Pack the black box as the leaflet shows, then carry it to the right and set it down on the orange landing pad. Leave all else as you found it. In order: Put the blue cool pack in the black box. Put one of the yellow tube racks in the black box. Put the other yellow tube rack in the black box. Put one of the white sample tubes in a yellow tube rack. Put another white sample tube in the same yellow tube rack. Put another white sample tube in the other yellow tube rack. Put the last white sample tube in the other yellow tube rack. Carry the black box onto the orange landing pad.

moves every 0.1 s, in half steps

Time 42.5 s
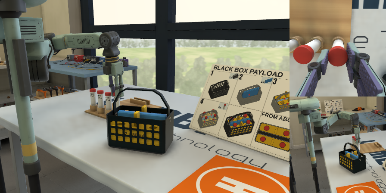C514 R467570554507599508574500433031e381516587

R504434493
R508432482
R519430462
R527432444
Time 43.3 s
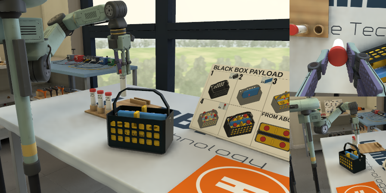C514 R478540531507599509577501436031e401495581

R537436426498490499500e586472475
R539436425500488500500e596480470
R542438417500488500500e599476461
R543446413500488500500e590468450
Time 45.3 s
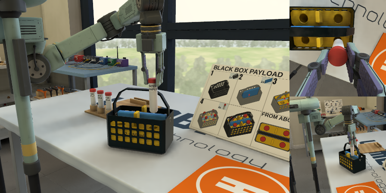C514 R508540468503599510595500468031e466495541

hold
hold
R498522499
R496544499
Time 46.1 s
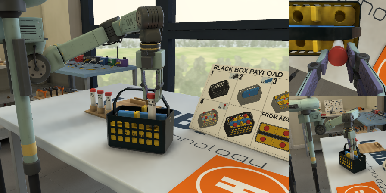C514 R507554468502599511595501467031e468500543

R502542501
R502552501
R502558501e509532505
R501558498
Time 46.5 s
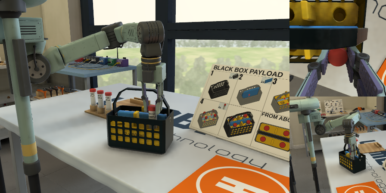C514 R507565468502599511595501467031e469505544

R501548498
R501532498
R501514498
hold
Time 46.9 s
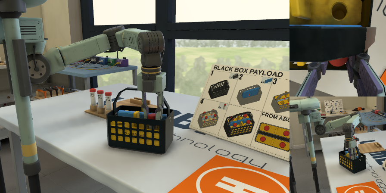C514 R507571468502599511595501467031e471509544

hold
R499500502500500500514
hold
R500500500
hold
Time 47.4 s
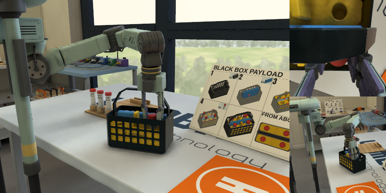C514 R507571468502599511595501467041e470509544

hold
hold
R500496500
R499476496
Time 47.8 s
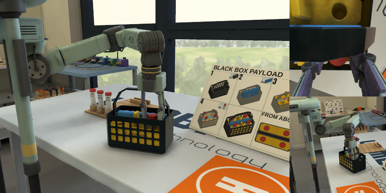C514 R507570468502599511595501467045e470509544

R499452491
R489424482
R477408474
R462408475500502500500e491456482
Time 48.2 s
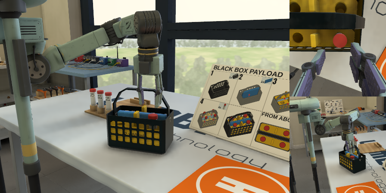C514 R504554463503599511594501467045e469501541

R451416482500504500500e488464492
R443434513499508502500
R441450546499512502504
R437462570500514500500
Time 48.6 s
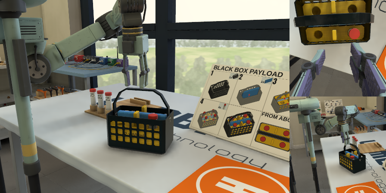C514 R492540468504599510592500461048e464495545

R435472582500512500500e443506576
R442482593501512503500e439522583
R452492602501510503500e432530585
R457500606501510503500e414520583
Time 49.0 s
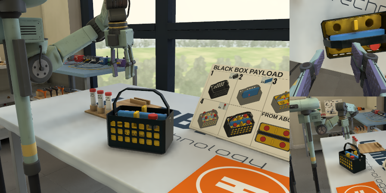C514 R480537488505599509588500453049e450498562

R460506603501510503500e401512577
R460512603501510503500e388510571
R463516608500510500500e376512565
R466520605500510500500e371510553
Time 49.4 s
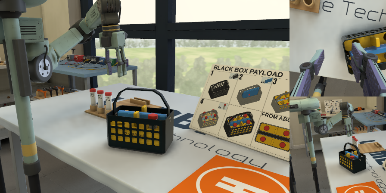C514 R472539510506599508584500446049e426501578

R470524599502512501505e376510539
R470528598502512501500e372504525
R471528596500510500500e382518518
R471528600500510500500e385524511
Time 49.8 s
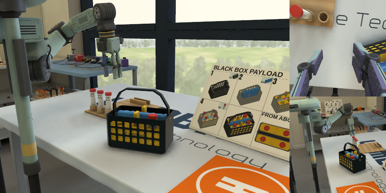C514 R466545531507599508580500439054e399504585

R475530603500512500500e382514499
R475526603502512501500e397512492
R473522601502510501500e410522492
R475524591502506501503e421508485
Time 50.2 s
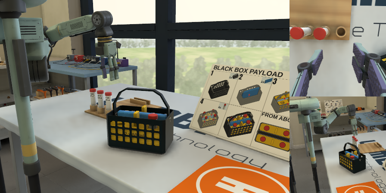C514 R460551553507600507574500433054e377509584

R478528581503504499500e434508485
R483532558503502499497
R492534531
R498524514
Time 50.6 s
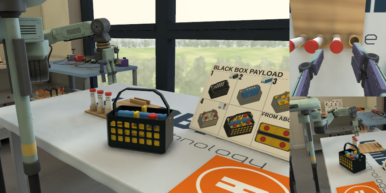C514 R457558564507599508574500432051e367512582

hold
hold
hold
hold
hold
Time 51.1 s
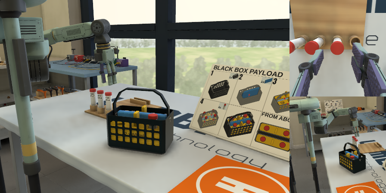C514 R457558564507599508574500432051e366513582

R501520498500500500503
R501540498500500500495
R498554499
R496556499500500500490
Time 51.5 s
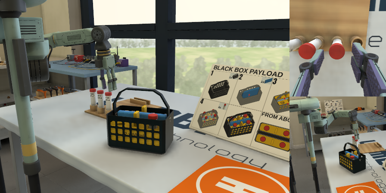C514 R457567564507599508574500432046e366516583

R498548499
R500536500
R500518500
hold
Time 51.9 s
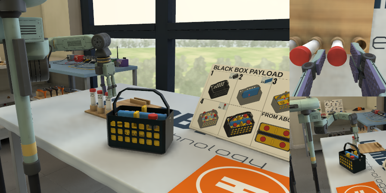C514 R456573564507599508574500432044e365519583

hold
R500500500500500500478
hold
hold
hold
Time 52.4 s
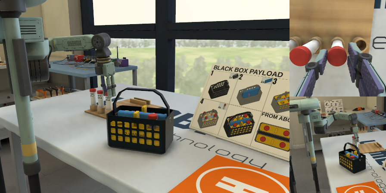C514 R456573564507599508574500432033e365519583

hold
hold
hold
hold
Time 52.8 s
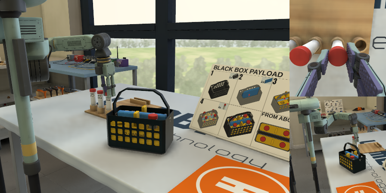C514 R456573564507599508574500432031e365519583

hold
hold
R500476500
R502450501
R499436496
